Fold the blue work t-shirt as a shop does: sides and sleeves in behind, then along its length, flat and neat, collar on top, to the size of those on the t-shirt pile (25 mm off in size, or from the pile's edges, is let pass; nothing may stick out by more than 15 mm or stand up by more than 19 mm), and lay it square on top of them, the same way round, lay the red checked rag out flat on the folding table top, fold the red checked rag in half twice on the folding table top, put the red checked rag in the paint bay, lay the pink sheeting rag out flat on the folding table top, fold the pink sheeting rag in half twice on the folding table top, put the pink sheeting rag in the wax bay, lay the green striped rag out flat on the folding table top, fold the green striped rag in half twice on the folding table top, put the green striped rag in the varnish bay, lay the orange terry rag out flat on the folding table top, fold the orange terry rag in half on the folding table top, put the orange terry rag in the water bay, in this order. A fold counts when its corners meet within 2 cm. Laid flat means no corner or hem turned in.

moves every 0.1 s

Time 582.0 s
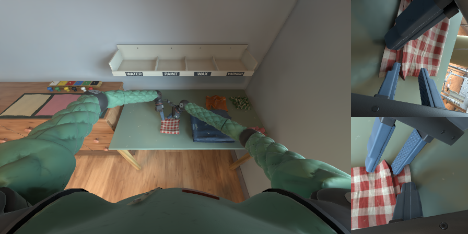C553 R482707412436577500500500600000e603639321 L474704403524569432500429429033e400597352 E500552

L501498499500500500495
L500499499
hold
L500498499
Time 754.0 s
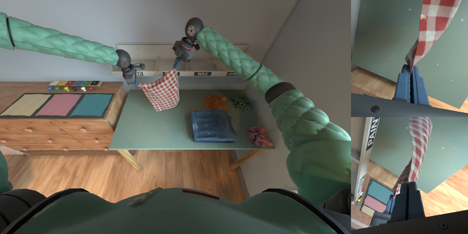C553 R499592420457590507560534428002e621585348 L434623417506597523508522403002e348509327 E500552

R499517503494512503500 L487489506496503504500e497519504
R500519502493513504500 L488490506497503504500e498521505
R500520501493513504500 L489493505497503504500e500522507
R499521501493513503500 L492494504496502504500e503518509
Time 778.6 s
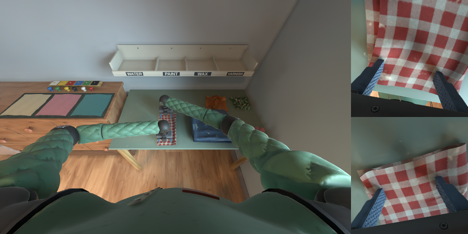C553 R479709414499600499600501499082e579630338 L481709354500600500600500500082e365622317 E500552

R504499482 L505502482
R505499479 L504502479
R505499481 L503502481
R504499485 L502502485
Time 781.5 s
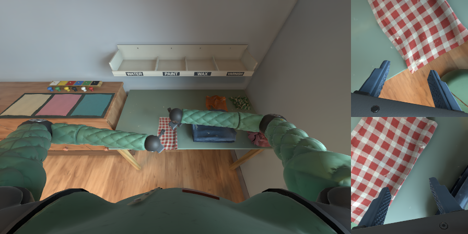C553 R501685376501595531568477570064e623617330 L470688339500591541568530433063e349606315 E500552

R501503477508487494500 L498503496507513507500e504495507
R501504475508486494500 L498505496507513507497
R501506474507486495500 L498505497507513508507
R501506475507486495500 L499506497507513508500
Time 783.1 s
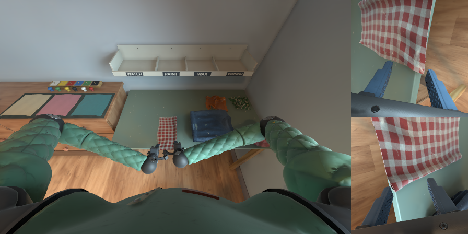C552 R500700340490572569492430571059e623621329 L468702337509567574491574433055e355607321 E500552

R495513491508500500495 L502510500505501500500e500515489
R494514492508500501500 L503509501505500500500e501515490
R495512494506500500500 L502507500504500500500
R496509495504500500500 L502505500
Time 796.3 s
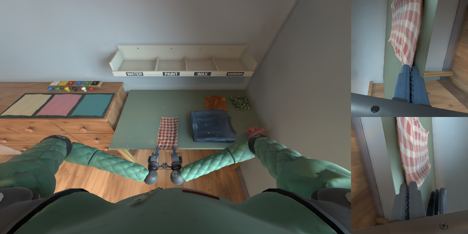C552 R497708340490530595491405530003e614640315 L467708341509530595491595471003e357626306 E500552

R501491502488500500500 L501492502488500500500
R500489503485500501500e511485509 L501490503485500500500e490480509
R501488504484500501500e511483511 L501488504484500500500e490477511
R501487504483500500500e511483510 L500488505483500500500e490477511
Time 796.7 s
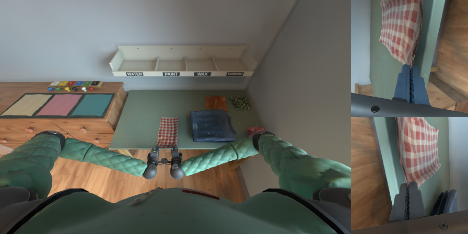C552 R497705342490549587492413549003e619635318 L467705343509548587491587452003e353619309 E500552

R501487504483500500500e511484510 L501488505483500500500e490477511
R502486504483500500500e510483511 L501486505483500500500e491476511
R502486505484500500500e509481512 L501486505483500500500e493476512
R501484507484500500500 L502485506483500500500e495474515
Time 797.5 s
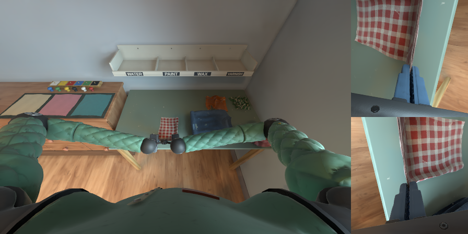C552 R497691349490585552491448585003e626619327 L468692349509585552491553416003e347597319 E500552

R502480516484500500500 L502481515483500500500
R502483518484500500500 L503484517483500500500e506471521
R502484521484500500500 L503485520484500500500e508472521
R502484523485500500500 L503485522485500500500e508475519
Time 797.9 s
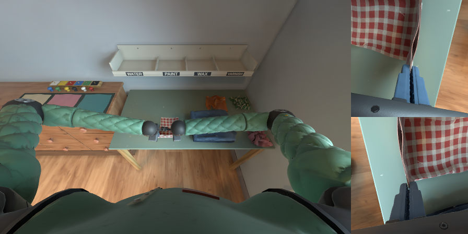C552 R498683357490595529491470595003e628609333 L468685357510595530491531405003e348585326 E500552

R501486524486500500500 L502486524485500500500e510478518
R502488525485500500500 L502488526485500500500e513481519
R502494525486500500500 L502492525486500500500
R502498526486500500500 L503496525486500500500
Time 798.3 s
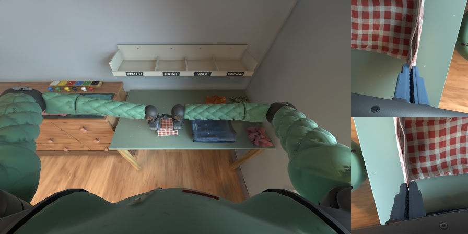C553 R498679368490599508491491599003e626603338 L469680368510599509491509401003e352576333 E500552

R502502526486500500500 L502499526487499500500
R502503527487500500500 L502501527487499500500
R503504527488500500500 L502503527487500500500
R502504525488500500500e481500510 L503505525488500500500
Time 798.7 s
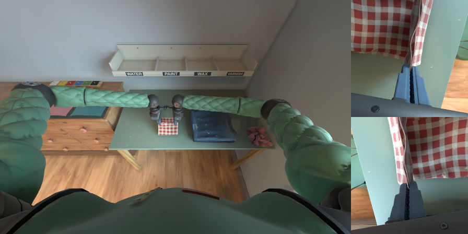C553 R499681380490599488491512599003e621602341 L470681380510599488492489401003e359576338 E500552

R502506524488500500500e478501511 L503506525489500501500
R503507522489500500500 L502508523489500501500
R503510519490500500500 L502511521489500500500
R502512519490500500500 L502513520490500500500
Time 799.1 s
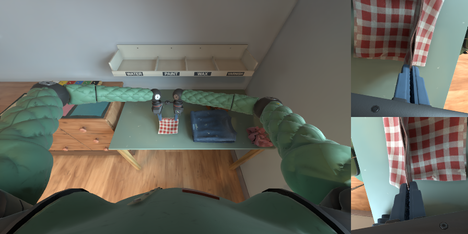C553 R500685390490595470491529595003e613602344 L470685390510595471492472404003e368580343 E500552

R501513517490500500500 L503513517491500500500e531515514
R502513516491500500500 L502512515491500500500
R502513514493500500500 L501512513492500500500
R502513513494500500500 L501513512494500500500
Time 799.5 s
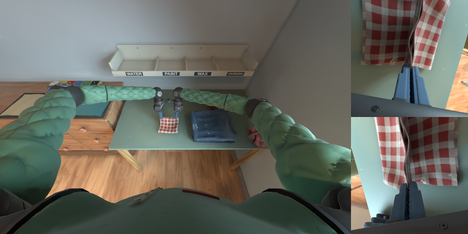C553 R500691397490590457491542590003e603606346 L471692397510590458491458409003e378585347 E500552

R501512512495500500500 L501512512495500500500
R500511511496500500500 L501511511495500500500
R501509508497500500500 L501509508496500500500
R501506505498500499500 L500506505498500501500
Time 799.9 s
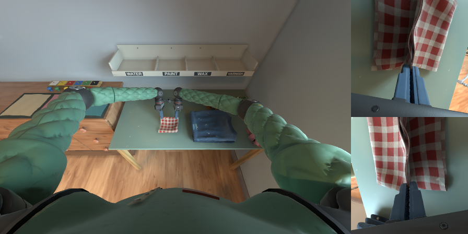C553 R500697402490586450491549587003e596609347 L471697402510586451491451413003e386590349 E500552

R502502502499500499500
R501499500 L501499499
L501498499500500500500
hold
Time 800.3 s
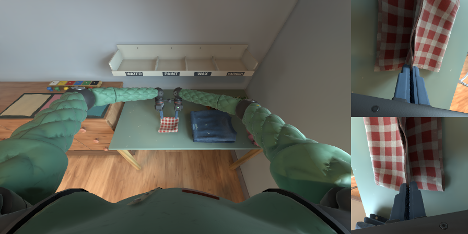C553 R500697403491586449491550586003e594609347 L471698403510586450492451413003e387591349 E500552

L500499499
R500500500 L500501500
R500503503498500500500 L499506502498500500500
R500507506497500500500 L499509504497500500500
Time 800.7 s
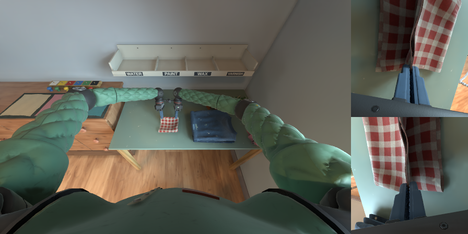C553 R500698404491585448491551586003e592610348 L471699404510586449491450414003e388592350 E500552

R501508507497500500500 L499510505497500500500
R501507506497500500500 L499508505497500500500
R501505505497500500500 L500506504497500501500e526508506
R501504505497500500500 L500505503497500501500e526507506
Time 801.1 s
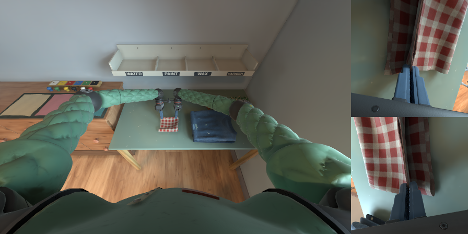C553 R500702407491582444491555583003e586611348 L471704406510583445492445417003e394595350 E500552

R501503504497500500500 L500503504497500500500e526511504
R501503504497500500500 L500502504497500500500
R501502505498500500500 L500501505
R500502505499500500500 L500501505499500500500
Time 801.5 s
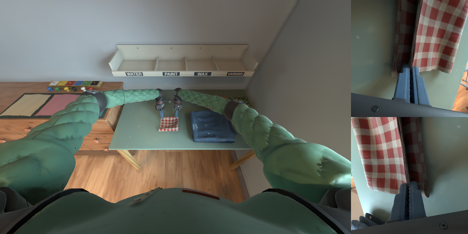C553 R500704410490580440491559580003e579612349 L470706409510581442492442419003e399598351 E500552

R501501505499500500500 L500499506498500500500
R501500504 L500499505
hold
hold
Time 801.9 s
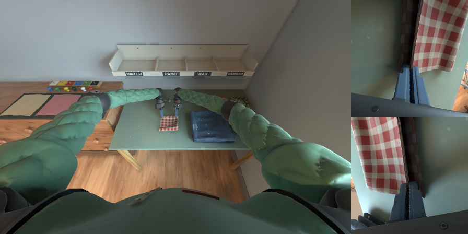C553 R500705412490579439491560580003e576612349 L470706411510579440492441420003e402599352 E500552

hold
hold
R501497500 L501498500
R501496501500500500505 L501498502500500501514
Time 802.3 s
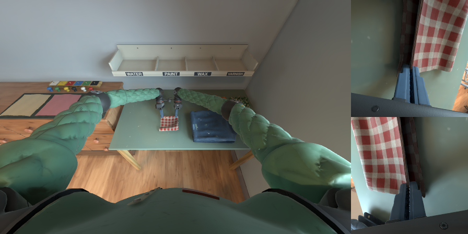C553 R500705412490579440491560580003e576612350 L470706412510579440492441420003e402599352 E500552

R501495501 L501497502500500501506
R501494501500500500516 L501495501500500500513
R501494502 L500493502
R501494503 L500493503501500500514
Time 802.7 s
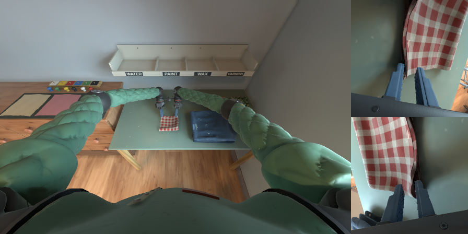C553 R500703413490579439491560580019e576611350 L470705413510579440492441420021e403598352 E500552

R501495506501500500500 L501494507
R501496510501500500505 L501495510501500500503
R501496512502500500500 L501496512502500500500
R502496512504500500504e478493506 L500496512504501500504
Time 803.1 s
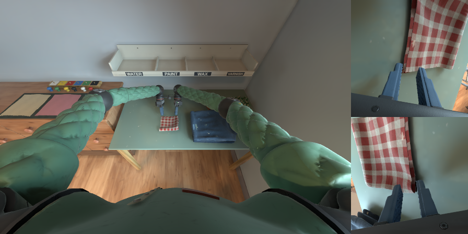C553 R500702418490580441491558581028e572610351 L470703418510581442492443419028e406598353 E500552

R503494511508500500500e491492505 L499493513508501501500
R504492510512500500503e503494503 L498490512511500501500
R505491507513500500500e510494502 L497488509513500500500
R506491504513500500500 L496489504513500500504e488489501
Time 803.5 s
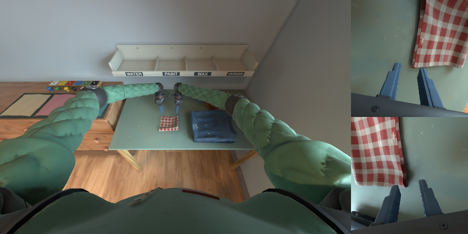C553 R502699423491589455491544589031e580605352 L469700423510589456491457410032e400593353 E500552

R506490500513500500500 L495489500513500500500
R506490497513500500504 L494488497513500500500
R507490493512500501500 L492489492513500500500
R507489489512500501500 L490488491512500500505
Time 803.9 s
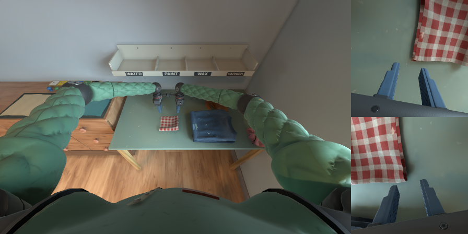C553 R504696421490596473491526596035e595602351 L466695421509596474491475404037e386585351 E500552

R507489487512500500500 L488490489512500500500
R506488486512500500505 L487490488512500500503
R505488482511500500500 L484490484511500500500
R504489478510500500500 L482490482510500500500e474490487
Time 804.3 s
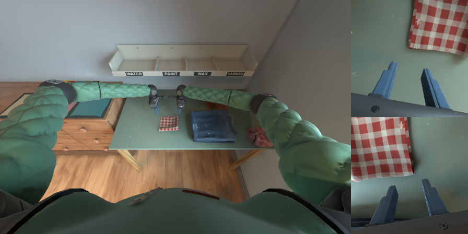C553 R506691414491599491491508599040e609599347 L459692416509599492491492401040e372579345 E500552

R504489475510500501500 L479491479510500500500
R504488474510500501504e520496492 L479490479510500500504
R504490477508500500500e515496494 L483493481508500500500
R502493483506500500500 L488494486506500500500
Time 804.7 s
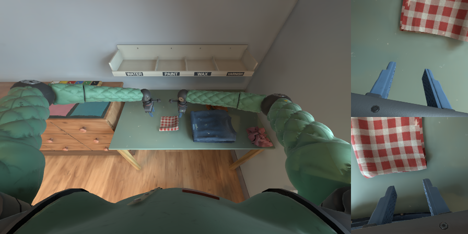C553 R508687405490599505491494599044e620597344 L451689408509599505491506401044e358574338 E500552

R501497491 L494497492
hold
L501499500500500500500
hold
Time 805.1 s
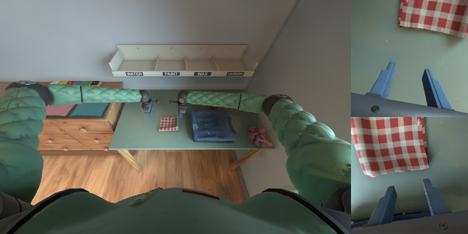C553 R508687404490599506491493599044e622597343 L450689407510599507491508401044e355573336 E500552

hold
hold
R501497498 L500497497
R501497498
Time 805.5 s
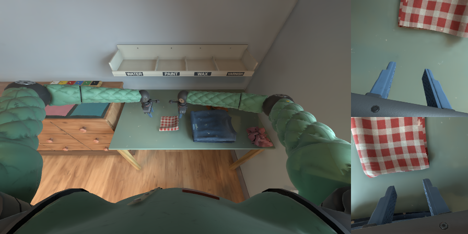C553 R508686403490599506491493599044e622596343 L450688407510599507491508401044e355573336 E500552

hold
R501499499
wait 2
R496499499500496500505 L498496496502500500500
R492499499500492499508 L495494492503500500503
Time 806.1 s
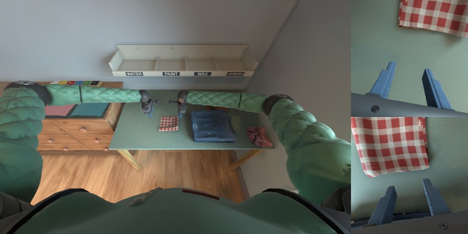C553 R507687403490599506489493599044e621596343 L449688406510599508491509401044e354573335 E500552

R486499499500488498500 L492492488505500500500
R483500499500485497506 L491491485507500500496
R482502500500483497500 L489491482507500500500
R483502500500482497505 L489492481507500500500
